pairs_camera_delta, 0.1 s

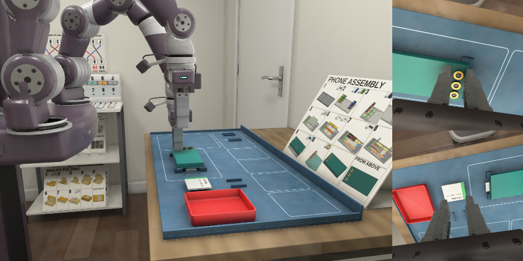R -35 -22 768, 1 97 22, -17 -22 96, 28. L -59 48 1023, 1 97 23, -17 -22 96, 24. Base. Camera 324, -1 -97 -22

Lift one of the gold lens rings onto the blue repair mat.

L: position x=+0 y=+1 z=+1 grip=-4 | base forward=+0 left=+0 turn_left=+0.0
